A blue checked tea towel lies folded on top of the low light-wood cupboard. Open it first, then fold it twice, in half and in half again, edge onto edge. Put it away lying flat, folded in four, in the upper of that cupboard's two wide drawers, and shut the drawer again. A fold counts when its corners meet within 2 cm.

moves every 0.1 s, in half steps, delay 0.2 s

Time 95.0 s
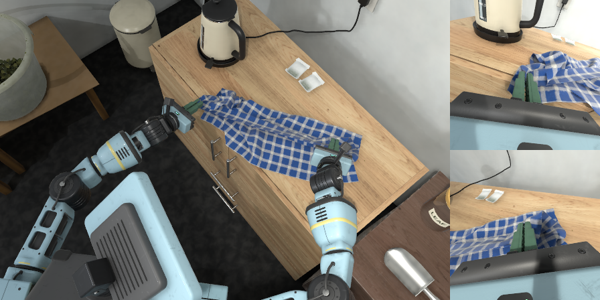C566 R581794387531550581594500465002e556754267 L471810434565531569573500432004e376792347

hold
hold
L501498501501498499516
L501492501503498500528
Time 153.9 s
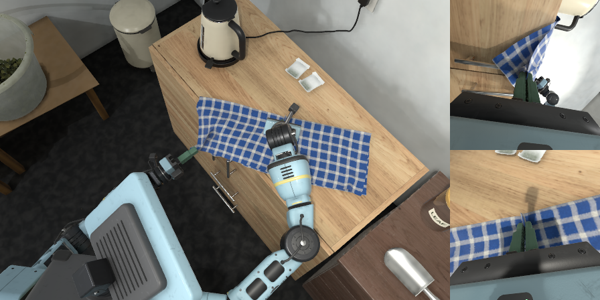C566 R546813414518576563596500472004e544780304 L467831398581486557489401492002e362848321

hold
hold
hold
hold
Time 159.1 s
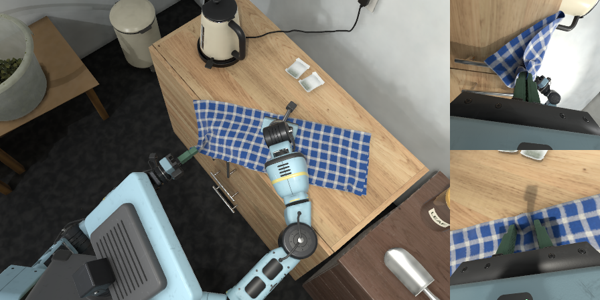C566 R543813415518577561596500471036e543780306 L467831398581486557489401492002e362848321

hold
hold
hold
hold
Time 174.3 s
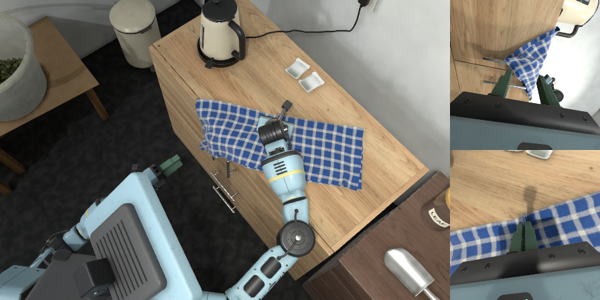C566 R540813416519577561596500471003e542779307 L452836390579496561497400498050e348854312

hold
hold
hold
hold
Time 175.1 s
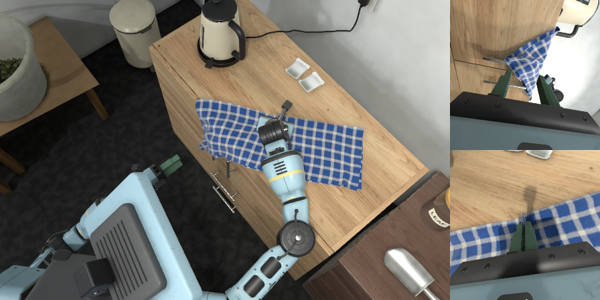C566 R540813416519577561596500471003e542779307 L452836390579496561497400498050e348854312

hold
hold
hold
hold
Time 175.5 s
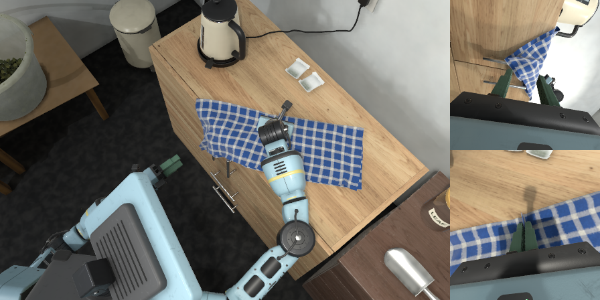C566 R540813416519577561596500471003e542779307 L452836390579496561497400498050e348854312

R501484499500500500500
R500464497501500499500
R500448494504498499500
R499442493504498499500
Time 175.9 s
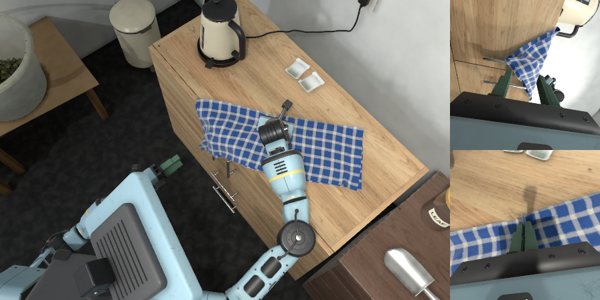C566 R540810415519577561596500471003e542778307 L453836390579497561497400498050e348855312

R500438492504500499500
R499436490506502497500e503480494
R499428487509502497500e506480489
R498420486510502496500e506476486
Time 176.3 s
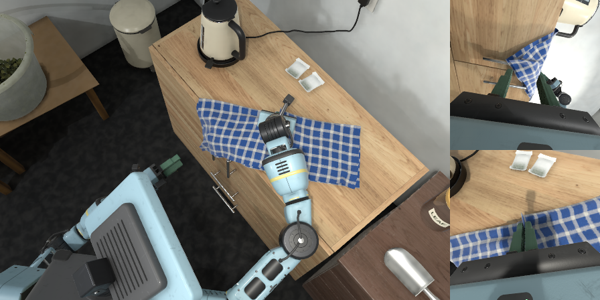C566 R540798414519575564596500471003e542773305 L452836390579497561497400498050e348854312

R496414484511504498500e505472485
R498418483510504496500e503474486
R498416483510502496500
R496414481510502496500
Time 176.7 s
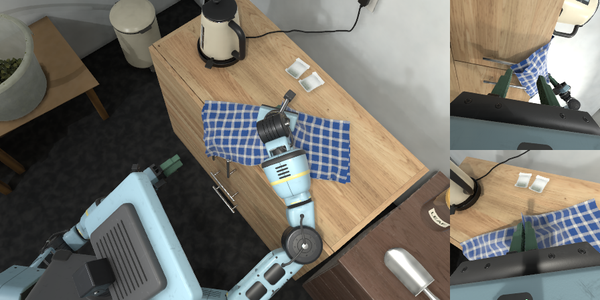C566 R539780410522569569595500469003e544768302 L452836390579496561497400498050e348854312

R496414481511504498500
R496416481511504498500
R496420481510502496500e496478493
R496422481511504495500
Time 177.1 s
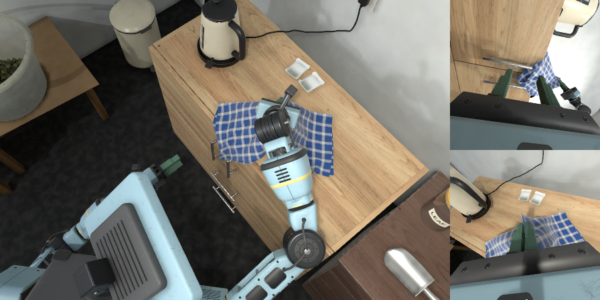C566 R539762406526562574594500467003e544761299 L452836390579497561497400498050e348854312

R498426483511504495500
R498426480510504496500
R499430479510506496500
R498430480511506495500e492476494
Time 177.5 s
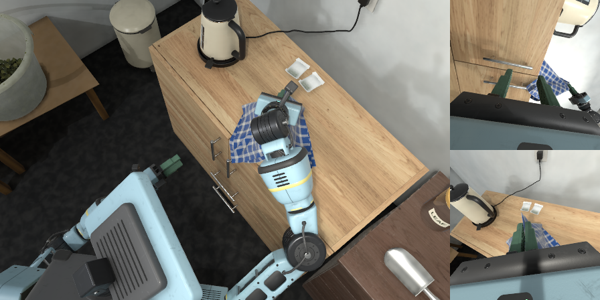C566 R538747403529556578594499465003e543755298 L452836390579497561497400498050e348854312

R495430480511504495500e492480497
R496430479510504496500
R498432480510506496500
R499438482510506496500
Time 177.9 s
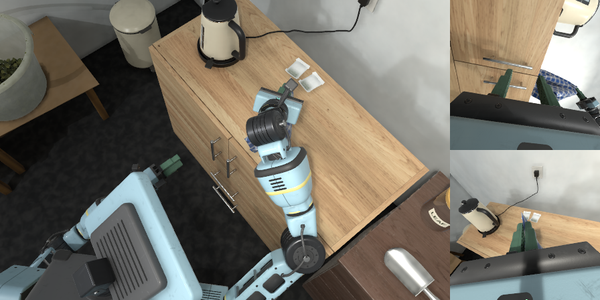C566 R537729398534548581592499461003e541750296 L452836390579497561497400498050e348854312

R498454486507504496500
R497472491504502499500
hold
R500498500501500499500
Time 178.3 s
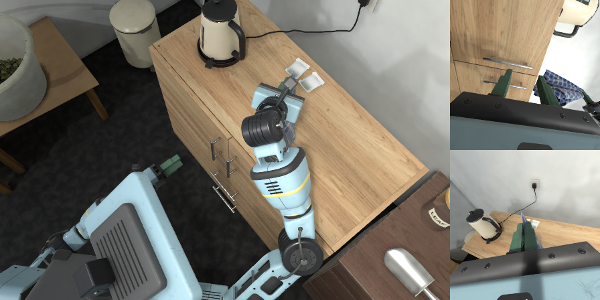C566 R537718394538542582591499458003e538745295 L452836390579497561497400498050e348854312

hold
hold
hold
hold
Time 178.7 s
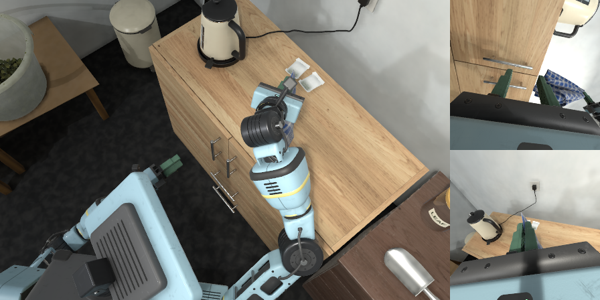C566 R537717394539541583591499458003e538744294 L453836390579497561497400498050e348854312

hold
hold
hold
hold
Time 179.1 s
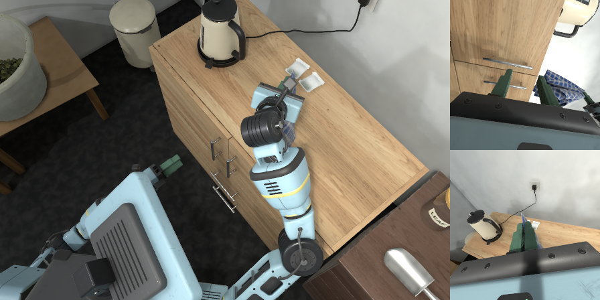C566 R537717394539541583591499458003e538744294 L452836390579497561497400498050e348854312

hold
hold
R500498500
hold
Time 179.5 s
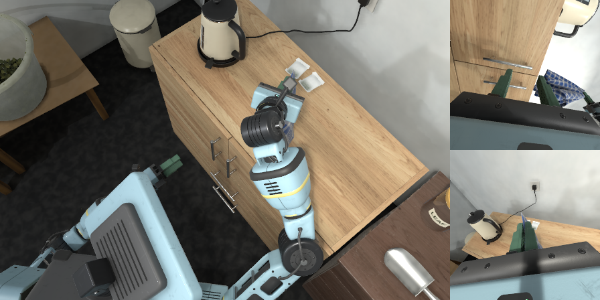C566 R537717394539541583591499458003e538744294 L452836390579497561497400498050e348854312

hold
hold
hold
hold
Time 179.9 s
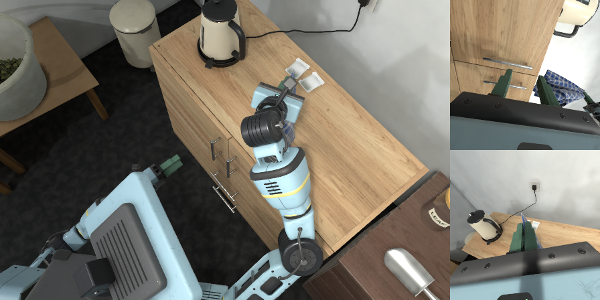C566 R537717394539541583591499458003e538744294 L452836390579497561497400498050e348854312

hold
hold
hold
hold
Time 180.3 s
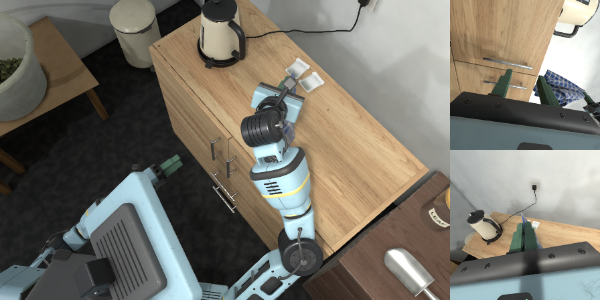C566 R537717394539541583591499458003e538744294 L452836390579497561497400498050e348854312

hold
hold
hold
hold
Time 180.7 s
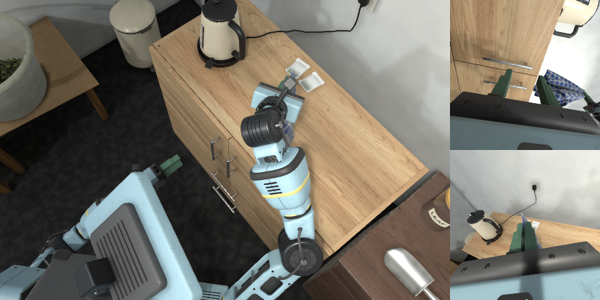C566 R537717394539541583591499458003e538744294 L452836390579497561497400498050e348854312

hold
hold
hold
hold
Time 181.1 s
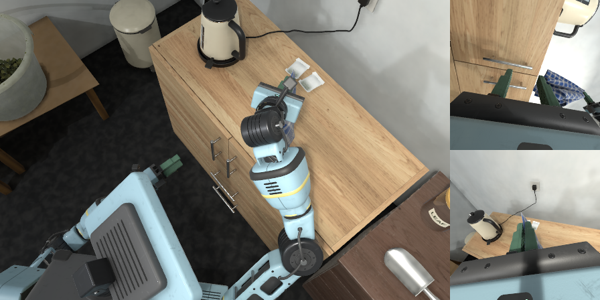C566 R537717394539541583591499458003e538744294 L452836390579497561497400498050e348854312

hold
hold
hold
hold
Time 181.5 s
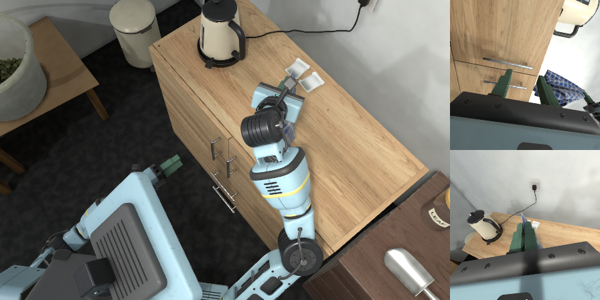C566 R537717394539541583591499458003e538744294 L452836390579497561497400498050e348854312

hold
hold
hold
hold
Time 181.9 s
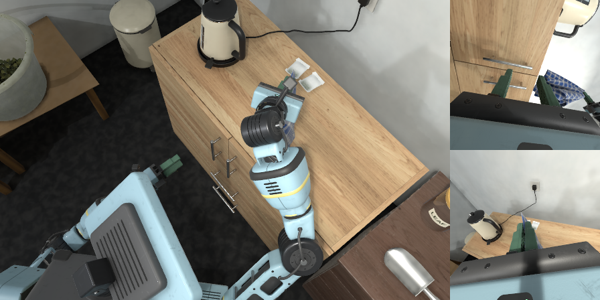C566 R537717394539541583591499458003e538744294 L452836390579497561497400498050e348854312

hold
hold
hold
hold
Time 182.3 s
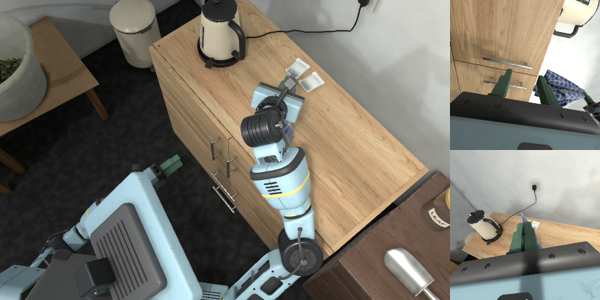C566 R537717394539541583591499458003e538744294 L452836390579497561497400498050e348854312

hold
hold
hold
hold
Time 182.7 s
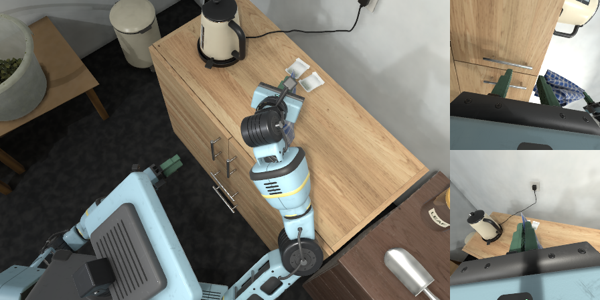C566 R537717394539541583591499458003e538744294 L452836390579497561497400498050e348854312

hold
hold
hold
hold
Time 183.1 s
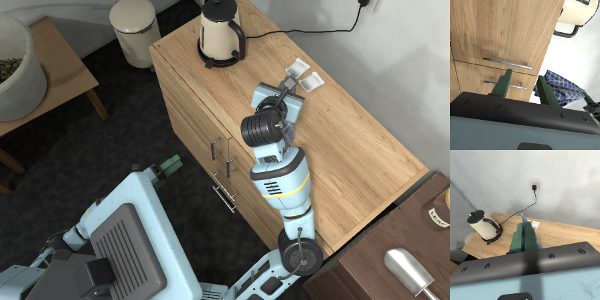C566 R537717394539541583591499458003e538744294 L452836390579497561497400498050e348854312

hold
hold
hold
hold
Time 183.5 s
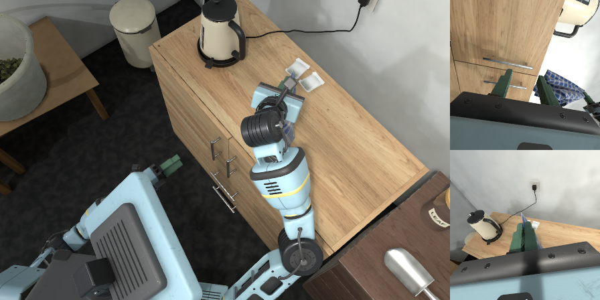C566 R537717394539541583591499458003e538744294 L452836390579497561497400498050e348854312

hold
hold
hold
hold
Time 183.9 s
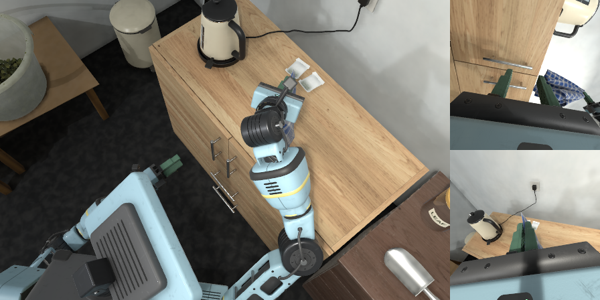C566 R537717394539541583591499458003e538744294 L452836390579497561497400498050e348854312

hold
R499500479
R499502455503504500500e526512475
R498500431504506499500e535516464
R495502419504506499500e535512456
R496502414504506499500e534512452
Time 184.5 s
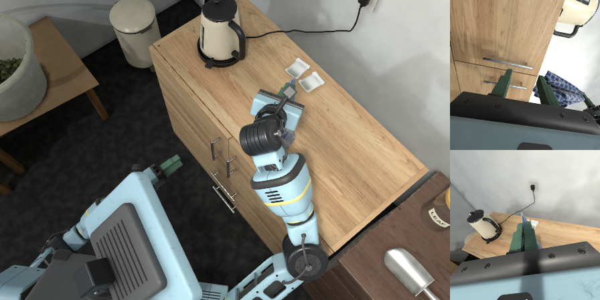C566 R537717387540540583590500457003e541745292 L452836390579496561497400498050e348854312

R497506412503506497500e531514454
R498510414503508497500e530516456
R501514414503508500500e528518454
R503520415503506500500e530524453
